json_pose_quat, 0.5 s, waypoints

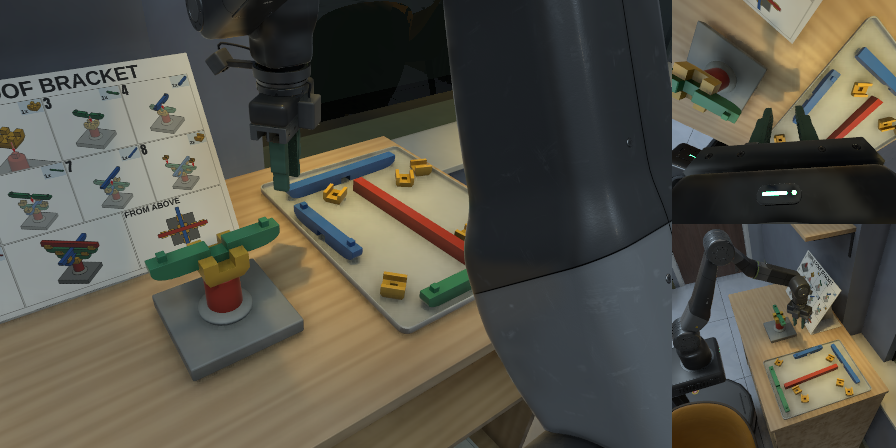R 582 -57 154, -1 0 -100, 66 -75 0, 32. Base. Camera 49 217 488, 68 -46 -57, -55 -84 2
{"arm": {"position": [0.582, -0.057, 0.154], "rotation": [0.001, -0.935, -0.354, 0.003], "gripper": 0.032}, "base": [0.000, 0.000, 0.000]}

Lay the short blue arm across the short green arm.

{"arm": {"position": [0.615, -0.113, 0.111], "rotation": [0.004, -0.997, -0.076, 0.000]}}
